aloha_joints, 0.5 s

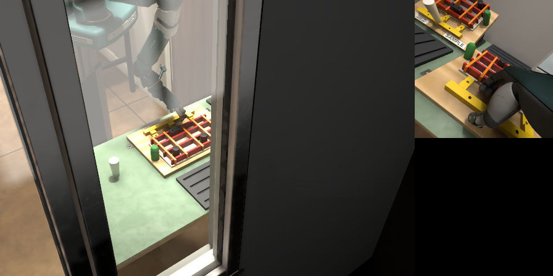R joints 5 75 135 -69 25, 390 2 34, 12 25 -96, 91 -41 1, 50, tips 16 14 124, 24 79 125, 6 79 125. Torso joints 838. Base. Camera 1104 -1374 1257, -29 69 -66, 92 39 1
[0.079, 1.302, 2.350, -1.210, 0.438, 0.52, 0.016, 0.014, 0.124, 0.024, 0.079, 0.125, 0.006, 0.079, 0.125, 0.838, 0.000, 0.000, 0.000]

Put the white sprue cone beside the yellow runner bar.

[0.249, 0.961, 2.528, -0.926, 0.365, 0.52, 0.016, 0.014, 0.124, 0.024, 0.079, 0.125, 0.006, 0.078, 0.125, 0.838, 0.000, 0.000, 0.000]
